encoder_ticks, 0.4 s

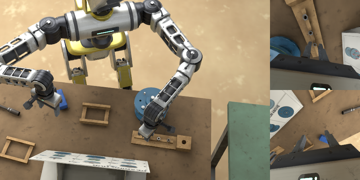R joints 87 68 -64 117 -80 111 -83, 362 -294 961, 0 0 -100, -72 -70 0, 65. L joints 90 19 -92 73 91 -89 89, 524 83 842, -1 0 -100, 59 -81 -1, 24. Torso joints 307. Base. Camera 1249 -288 2466, -50 20 -84, 28 96 6
3043,2817,1316,3383,1142,3313,1106,65,3071,2266,1004,2875,3079,1039,3066,24,307,0,0,2048

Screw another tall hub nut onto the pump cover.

3043,2817,1316,3383,1142,3313,1105,65,3059,2267,1000,2875,3070,1049,3065,24,307,0,0,2048
